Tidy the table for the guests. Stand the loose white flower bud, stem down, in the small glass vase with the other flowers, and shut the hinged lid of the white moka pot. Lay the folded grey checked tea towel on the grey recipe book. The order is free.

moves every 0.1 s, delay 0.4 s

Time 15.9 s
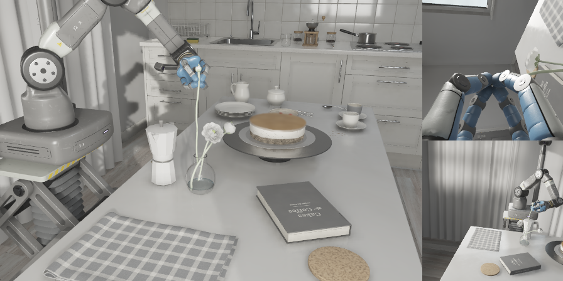C521 R493558486522516404562574526004t500491623i508500622m500508622r491500622e434502520

R496517499500500498500t499505498i496499498m498498499r507498496
R497514499t499505498i496499498m498498499r507498496
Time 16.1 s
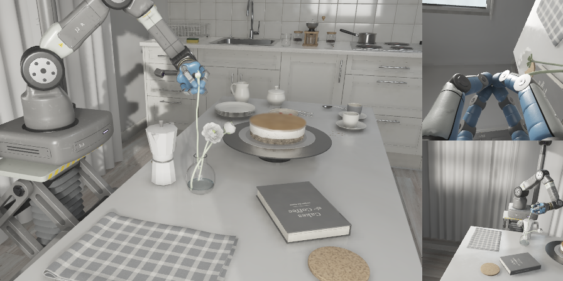C521 R492562486522515404563573526004t500491624i508500622m500508623r491500623e436504521

R497512499500500499500i496499498m498498499r507498496
R497509499500500499500t499505497i496499498m498498499r507498496
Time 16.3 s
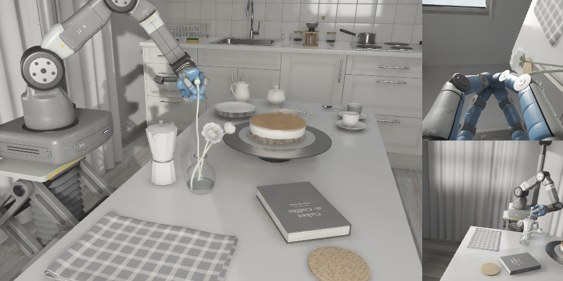C521 R492566486522515404564572526004t500491623i508500622m500508623r491500622e437506522

Rt499505497i496499498m498498499r507498496
Rt499505497i496499498m498498499r507498496
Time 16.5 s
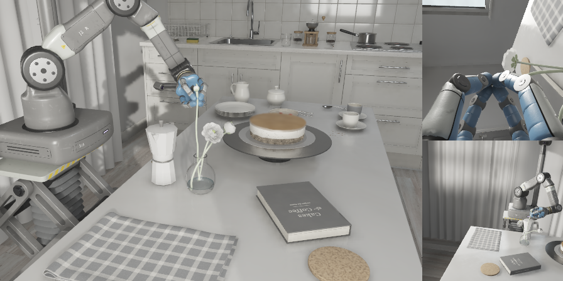C521 R491570486522514404565572526004t500491624i508500622m500508622r491500622e439509523

Ri496499498m498498499r507498497
Rt499505498i496499498m498498499r507498497
